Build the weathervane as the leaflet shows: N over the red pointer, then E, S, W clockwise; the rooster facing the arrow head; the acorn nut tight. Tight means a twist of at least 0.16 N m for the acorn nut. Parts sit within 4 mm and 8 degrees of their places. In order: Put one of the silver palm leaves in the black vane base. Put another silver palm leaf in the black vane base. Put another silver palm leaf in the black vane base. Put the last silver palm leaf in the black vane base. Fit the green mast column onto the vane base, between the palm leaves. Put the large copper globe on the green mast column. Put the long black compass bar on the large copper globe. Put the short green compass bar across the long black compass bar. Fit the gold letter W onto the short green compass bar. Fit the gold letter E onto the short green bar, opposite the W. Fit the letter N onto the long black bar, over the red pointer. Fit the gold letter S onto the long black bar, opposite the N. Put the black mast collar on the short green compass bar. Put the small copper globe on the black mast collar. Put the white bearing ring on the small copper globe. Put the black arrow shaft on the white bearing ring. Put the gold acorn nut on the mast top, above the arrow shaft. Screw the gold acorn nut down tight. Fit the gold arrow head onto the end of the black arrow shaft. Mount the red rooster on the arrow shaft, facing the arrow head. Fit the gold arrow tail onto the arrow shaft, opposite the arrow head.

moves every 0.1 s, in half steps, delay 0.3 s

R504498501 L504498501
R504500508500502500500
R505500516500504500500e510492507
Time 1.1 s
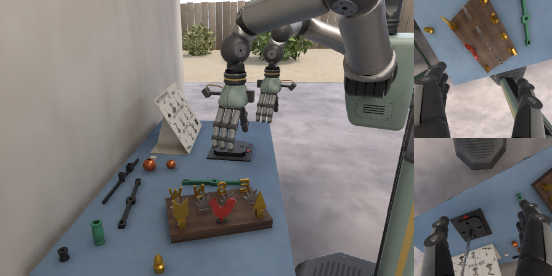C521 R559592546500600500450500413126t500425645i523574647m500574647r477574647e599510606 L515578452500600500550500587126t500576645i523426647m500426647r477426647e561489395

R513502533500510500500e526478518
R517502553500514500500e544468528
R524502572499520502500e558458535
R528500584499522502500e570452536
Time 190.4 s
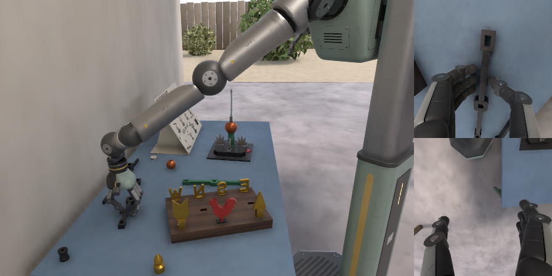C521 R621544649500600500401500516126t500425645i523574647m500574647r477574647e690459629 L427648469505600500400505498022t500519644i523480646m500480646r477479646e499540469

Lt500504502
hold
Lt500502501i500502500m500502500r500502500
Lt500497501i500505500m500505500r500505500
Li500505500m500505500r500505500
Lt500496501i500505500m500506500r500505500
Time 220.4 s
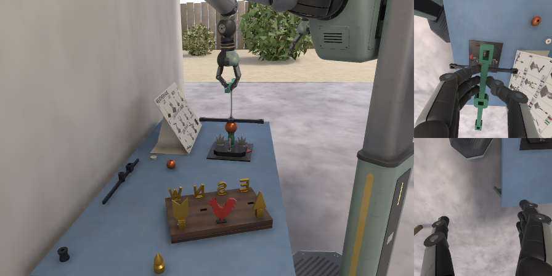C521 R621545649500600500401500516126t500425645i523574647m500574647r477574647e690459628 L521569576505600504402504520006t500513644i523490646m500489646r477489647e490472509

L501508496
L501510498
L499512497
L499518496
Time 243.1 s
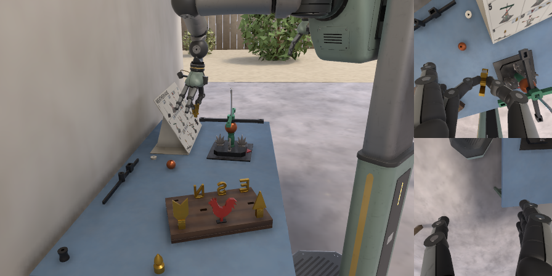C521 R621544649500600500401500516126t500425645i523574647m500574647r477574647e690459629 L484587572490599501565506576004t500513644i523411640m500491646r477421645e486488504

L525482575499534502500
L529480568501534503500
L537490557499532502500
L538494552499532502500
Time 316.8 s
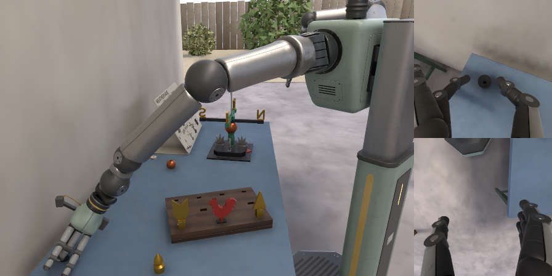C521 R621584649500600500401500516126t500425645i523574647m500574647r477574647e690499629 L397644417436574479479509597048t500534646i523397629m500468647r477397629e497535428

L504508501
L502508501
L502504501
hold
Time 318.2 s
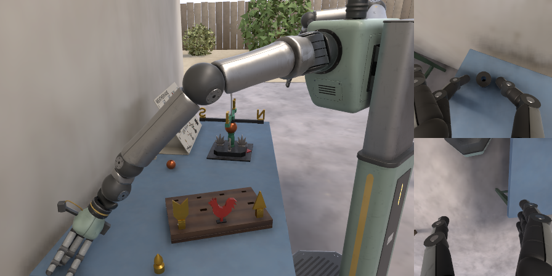C521 R621584649500600500401500516126t500425645i523574647m500574647r477574647e690499629 L398648417436574479479509597048t500534645i523397629m500468647r477397629e495537430

L504498501t500497501m500504500
L503498503t500499500m500504499
Lt500493499i500503503m500512497r500502502
Lt500486497i500506505m500521494r500505504
Lt500482495i500506505m500525492r500508506
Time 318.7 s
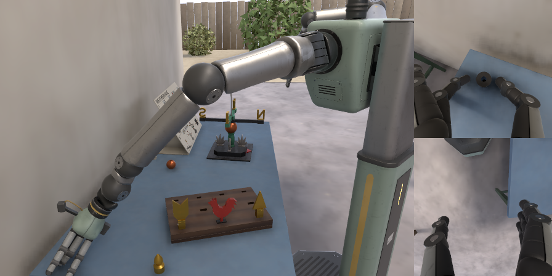C521 R621584649500600500401500516126t500425645i523574647m500574647r477574647e690499629 L397648417436574479479509597045t500532645i523397629m500470647r477397629e495537430

Lt500483495i500506505m500520493r500506505
Lt500501501i500496496m500496503r500496496
Lt500495499i500499499m500506499r500498498
Lt500489497i500502502m500516494r500503502
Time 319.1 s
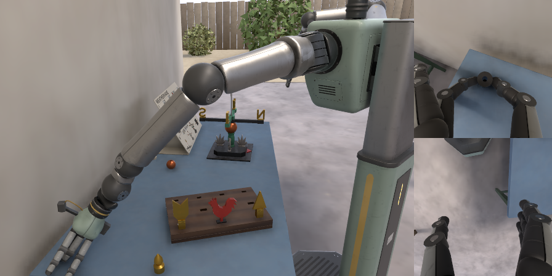C521 R621584649500600500401500516126t500425645i523574647m500574647r477574647e690499629 L397648417436574479479509597020t500523643i523403634m500485643r477404635e495537430

Lt500487496i500506505m500520491r500506505
Lt500485495i500506505m500521491r500506505
Li500507505r500507504
Lr500507504
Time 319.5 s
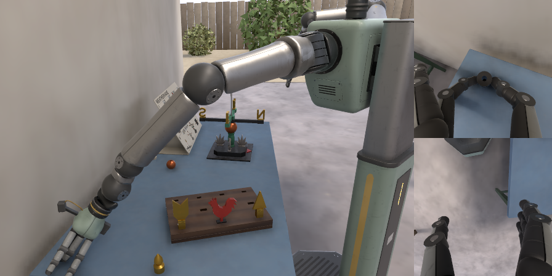C521 R621584649500600500401500516126t500425645i523574647m500574647r477574647e690499629 L397648417436574479479509597020t500522643i523404635m500485644r477405635e495537430

Lr500507504
L503496499t500486496i500504502r500507504
L504490501i500504502r500507504
L505480504i500504502r500507504
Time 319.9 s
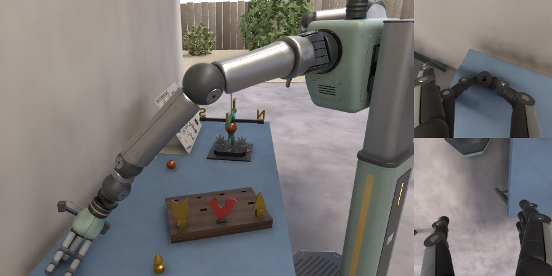C521 R621584649500600500401500517126t500425645i523574647m500574647r477574647e690499629 L397648417436574479479509597019t500522643i523410639m500485644r477413640e495537430

L509466505i500505503
L512454510
L516438517500502500500i500504502
L522432532500504500500
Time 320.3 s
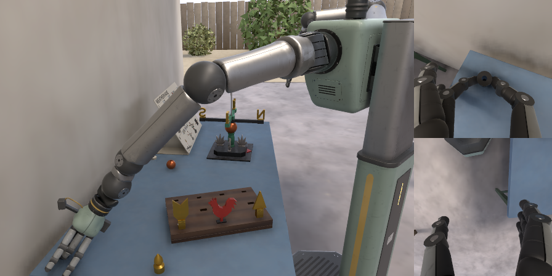C521 R621584649500600500401500516126t500425645i523574647m500574647r477574647e690499629 L398644418436574479479509597019t500522644i523415642m500485644r477421645e497535427

L528440551500508500500
L531454568500512500500i500502501e523482472
L531464577500514500500
L532468579500514500500
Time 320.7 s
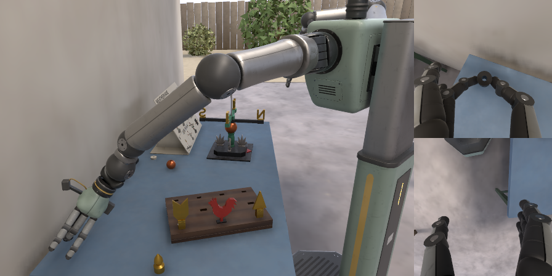C521 R621584649500600500401500517126t500425645i523574647m500574647r477574647e690499629 L403631425435574481483510598019t500522644i523419644m500485644r477422645e505530416

L535468582500514500500
L538468581500514500500
L538470581502514501500
L536470580502514501500
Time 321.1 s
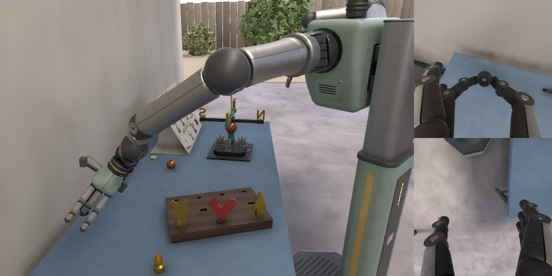C521 R621584649500600500401500517126t500425645i523574647m500574647r477574647e690498629 L409624442434574488493510599019t500522644i523421645m500485644r477422645e509527413

L534470580500514500500
L533472582500514500500
L535470582500514500500
L538466581500514500500
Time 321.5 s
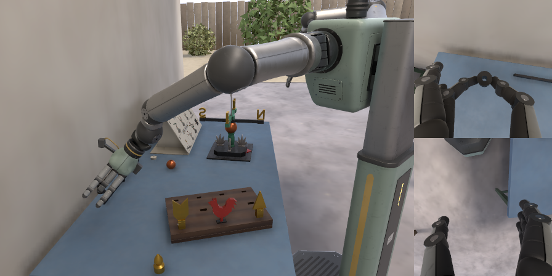C521 R621584649500600500401500516126t500425645i523574647m500574647r477574647e690498629 L417618460433574495504510599019t500522644i523421645m500485644r477422645e509526412

L538466579500516500500e488508511
L538466579501516498500
L540464580501514498500
L540460581500514500500
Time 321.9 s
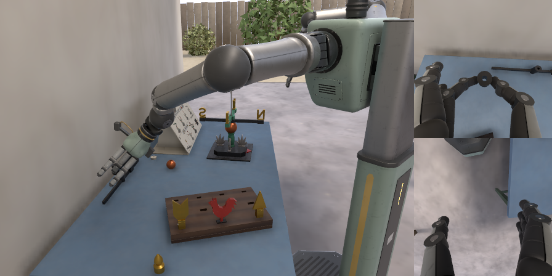C521 R621584649500600500401500516126t500425645i523574647m500574647r477574647e690499629 L424611479432574503515510598019t500522644i523421645m500485644r477422645e507527414

L543462578500514500500
L543460578500514500500
L542460574500514500500
L545462572500514500500
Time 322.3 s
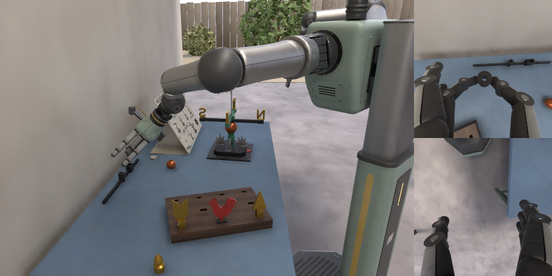C521 R621584649500600500401500516126t500425645i523574647m500574647r477574647e690499629 L433603496434574511526509596019t500522644i523421645m500485644r477422645e503528419

L546464569500514500500
L550462570500516500500e469494547
L552460569500514500500e467488553
L552456569500514500500e467486559
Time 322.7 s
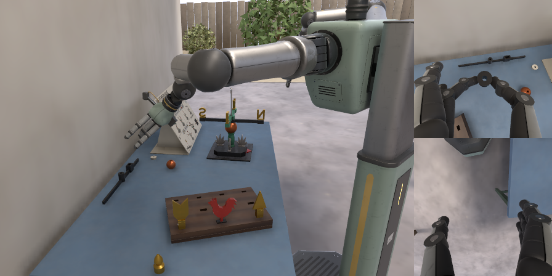C521 R621584649500600500401500516126t500425645i523574647m500574647r477574647e690499629 L443595513435574518536509593019t500522644i523421645m500485644r477422645e497529427

L553456567500514500500
L549456563500514500500
L550458562501514498500e474476563
L547458558500514500500e479454561
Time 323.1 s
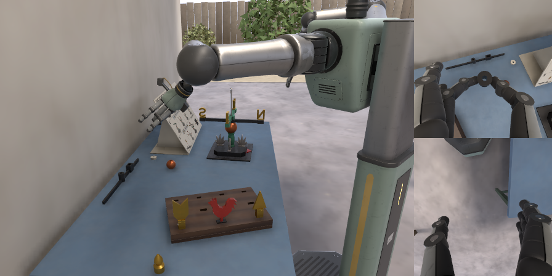C521 R621585649500600500401500517126t500425645i523574647m500574647r477574647e690499629 L454586528437574525546509588019t500522644i523421645m500485644r477422645e490526438

L547458557500514500500e485440560
L551460558500514500500e491436564
L552460562500514500500e494434567
L551458564500514500500e502424568
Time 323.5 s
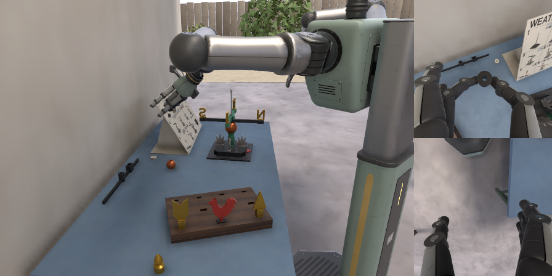C521 R621584649500600500401500516126t500425645i523574647m500574647r477574647e690499629 L464577542440574532555509583019t500522644i523421645m500485644r477422645e486517451

L554458563501514498500e511416566
L558458562501514498500e522412563
L561462561500514500500e532408566
L566468558500512500500e539414571
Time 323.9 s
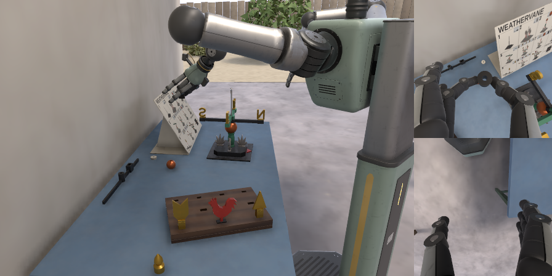C521 R621585649500600500401500517126t500425645i523574647m500574647r477574647e690499629 L475569556444574537564509577019t500522644i523421645m500486644r477422645e486501465

L571474554500510500500e536436574
L576484551500508500500e532456579
L579492550501506498500e545448585
L580496546501504498500e554448584
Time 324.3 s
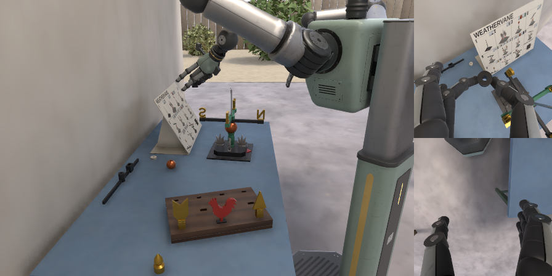C521 R621584649500600500401500516126t500425645i523574647m500574647r477574647e690499629 L489562569447574542570510571019t500522644i523421645m500486644r477422645e494482480

L581496542500504500500e552462581
L582500540500504500500e566460579
L579502537501504498500e569462574
L575504534e558480568
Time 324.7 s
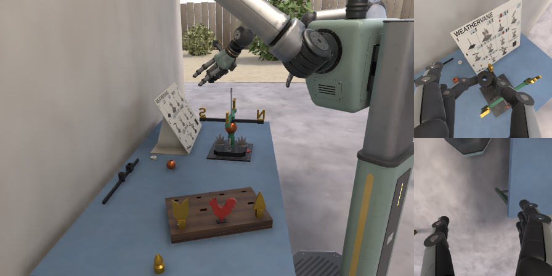C521 R621585649500600500401500517126t500425645i523574647m500574647r477574647e690499629 L507561580449574544572510568019t500522644i523421645m500486644r477422645e505472498

L557514526500502500500m500521490e540500559
L533528514500502500500e521512546
L515528505
L503520499
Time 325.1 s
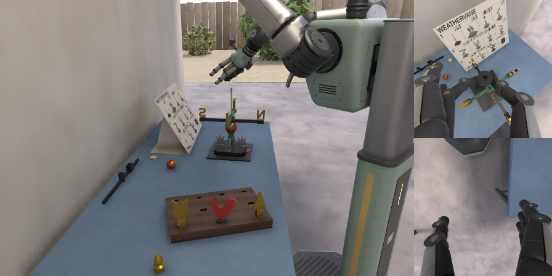C521 R621585649500600500401500517126t500425645i523574647m500574647r477574647e690499629 L523563588450574544574510567019t500522644i523421645m500486644r477422645e518466513

L499510496
hold
L501498496
hold
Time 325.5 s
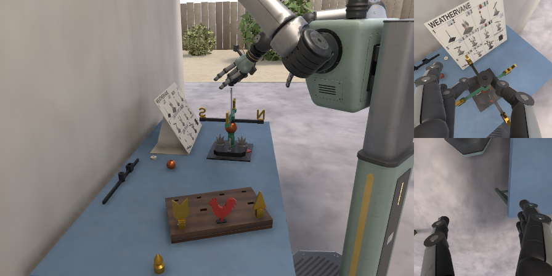C521 R621585649500600500401500516126t500425645i523574647m500574647r477574647e690499629 L525568589450574545574509567019t500522644i523421645m500486644r477422645e519469518

hold
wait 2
L497500495
hold
hold
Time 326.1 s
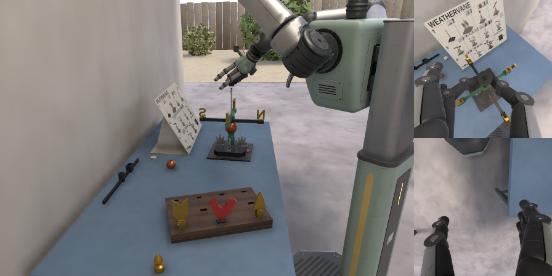C521 R621585649500600500401500517126t500425645i523574647m500574647r477574647e690499629 L525568589450574545574509567019t500522644i523421645m500486644r477422645e519469518

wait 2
L501500496503500499500
L501502496505500497500
L501504496507500498500
L503504497505500497500
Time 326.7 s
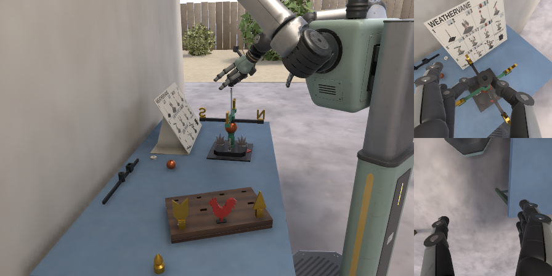C521 R621585649500600500401500516126t500425645i523574647m500574647r477574647e690499629 L525568589450574545574509567019t500522644i523421645m500486644r477422645e519469518

L503504497503500499500
L501502498
L499502497
L499504496
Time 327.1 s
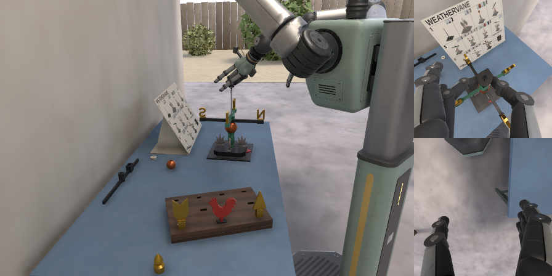C521 R621584649500600500401500516126t500425645i523574647m500574647r477574647e690499629 L525569589452573548574505567019t500522644i523421645m500486644r477422645e518470518

L499504496
L501506496
L501508498
L501510498
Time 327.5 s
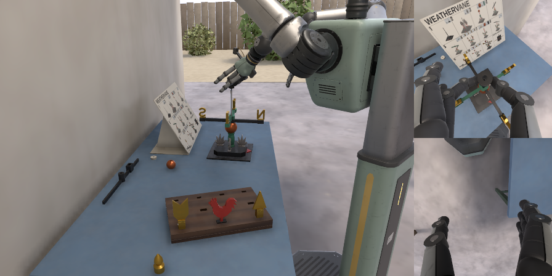C521 R621585649500600500401500517126t500425645i523574647m500574647r477574647e690499629 L525570589451573548574505567019t500522644i523421645m500486644r477422645e517470518

L501510498
L501510496
L501510496
L501510496
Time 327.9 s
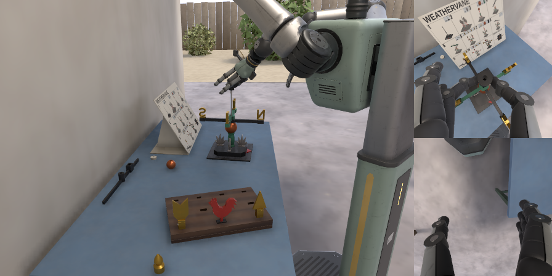C521 R621585649500600500401500516126t500425645i523574647m500574647r477574647e690499629 L525573589451573548574506567019t500522644i523421645m500486644r477422645e517471520

L501510496
L501510498
L501512498
L501510498
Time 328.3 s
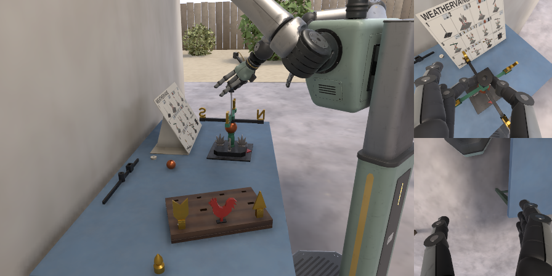C521 R621585649500600500401500516126t500425645i523574647m500574647r477574647e690499629 L525575589451573548574505567019t500522644i523421645m500486644r477422645e517473522

L501510498
L501510498
L501510498
L503510499
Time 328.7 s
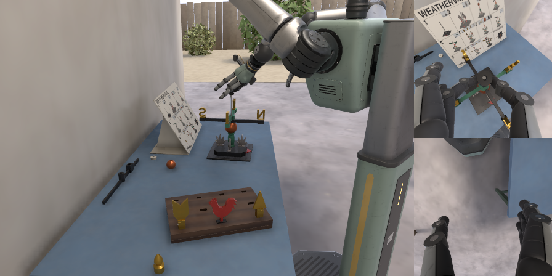C521 R621584649500600500401500516126t500425645i523574647m500574647r477574647e690499629 L525578589451573548574506567019t500522644i523421645m500486644r477422645e517475523

L503510499
L501508498
L501508496
L503510497
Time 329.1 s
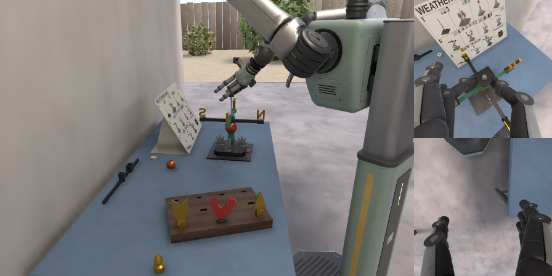C521 R621584649500600500401500516126t500425645i523574647m500574647r477574647e690499629 L525580589451573548574505567019t500522644i523421645m500485644r477422645e517476525

L501512498
L501510498
L501510498
L501510498
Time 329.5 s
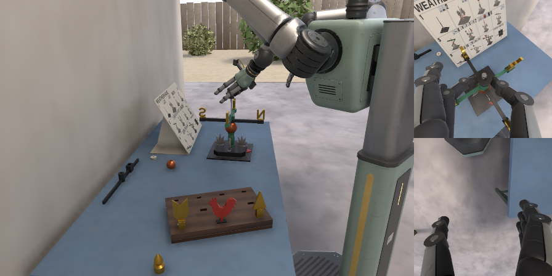C521 R621585649500600500401500516126t500425645i523574647m500574647r477574647e690499629 L525583589451573548574505567019t500522644i523421645m500485644r477422645e517478526

L501510498
L501510498
L501510498
L501510498e504504508
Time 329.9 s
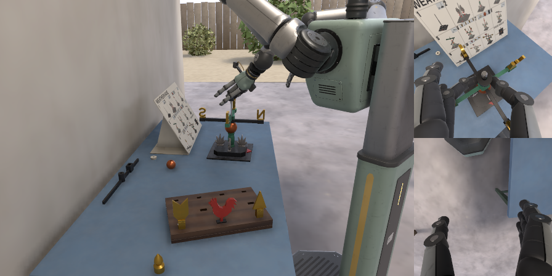C521 R621584649500600500401500516126t500425645i523574647m500574647r477574647e690499629 L525585589451573548574505567019t500522644i523421645m500485644r477422645e517479528

L501510498
L501508498
L501510496
L501510496
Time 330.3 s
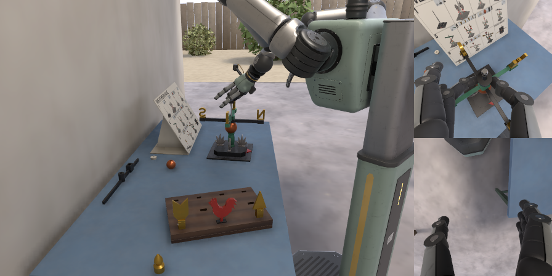C521 R621585649500600500401500516126t500425645i523574647m500574647r477574647e690499629 L525588589451573548574505567019t500522644i523421645m500485644r477422645e518480529

L501510498
L501510498
L501510496
L501510496
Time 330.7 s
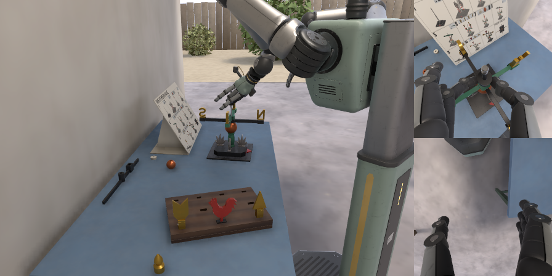C521 R621585649500600500401500517126t500425645i523574647m500574647r477574647e690499629 L525590589451573548574505567019t500522644i523421645m500485644r477422645e518482531

L501510498
L503510499
L503510499t500487496m500522489
L503510499
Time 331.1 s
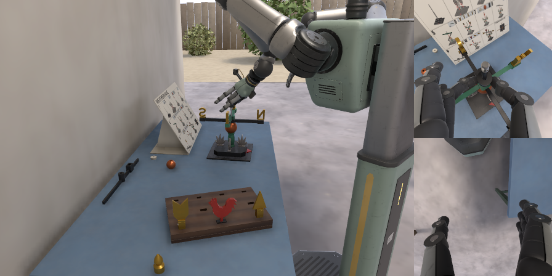C521 R621585649500600500401500516126t500425645i523574647m500574647r477574647e690499629 L525592589451573548574505567019t500522644i523421645m500485644r477422645e518484532

L501510498
L501510498
L501510498
L501510498
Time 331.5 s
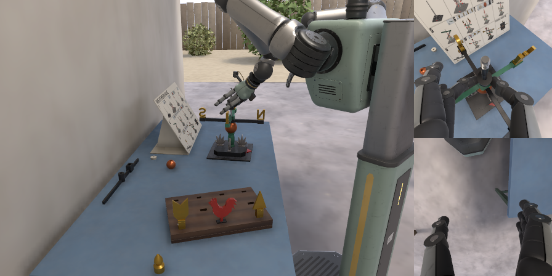C521 R621584649500600500401500516126t500425645i523574647m500574647r477574647e690499629 L525595589451573548574505567019t500522644i523421645m500486644r477422645e518486534

L501512498
L501510498
L501508498
L501510498
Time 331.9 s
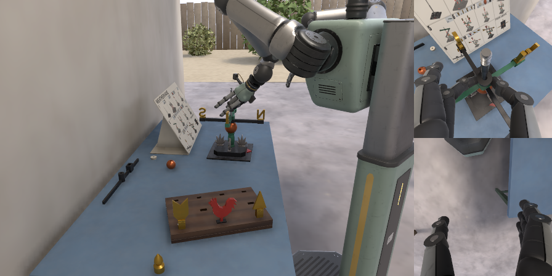C521 R621585649500600500401500517126t500425645i523574647m500574647r477574647e690499629 L525598589451573548574505567019t500522644i523421645m500486644r477422645e518488535

L501510498
L501510498
L501508498
L501506498
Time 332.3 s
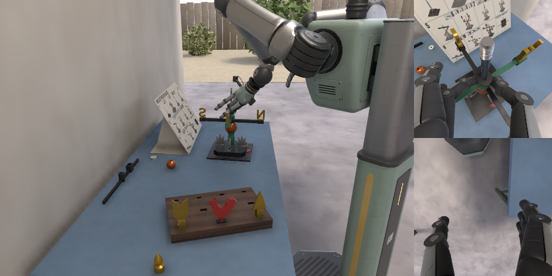C521 R621584649500600500401500517126t500425645i523574647m500574647r477574647e690499629 L525600589451573548574505567019t500522644i523421645m500486644r477422645e517490536

hold
hold
L501500496
hold
